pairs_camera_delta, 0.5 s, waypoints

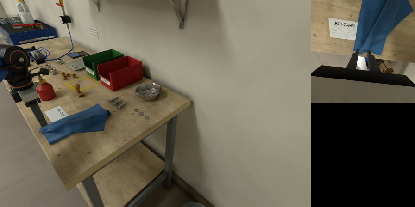R -475 73 717, 0 81 59, 69 43 -58, 32. Camera 544, 0 -81 -59

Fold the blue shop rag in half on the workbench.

position x=+204 y=-14 z=+2 rotation rx=+0.0 ry=+5.0 rz=+3.6
